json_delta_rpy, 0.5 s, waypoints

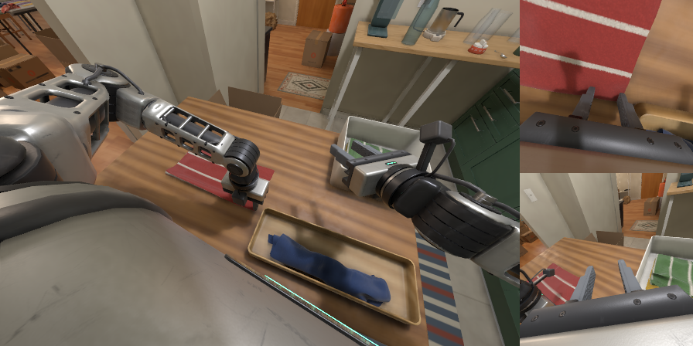R 424 -4 1065, 70 63 -34, 67 -74 0, 42. L 288 177 864, 0 0 -100, 13 -99 0, 41. Base. Head 29 54. Camera 103 35 1339, 51 28 -81, 48 -88 0

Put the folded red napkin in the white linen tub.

{"right": {"position": {"x": 0.8, "y": 0.3, "z": -0.3}}, "left": {"position": {"x": -0.4, "y": 1.1, "z": -3.9}, "rotation": {"roll": -0.2, "pitch": 0.4, "yaw": 0.0}, "grip": 0.32}}
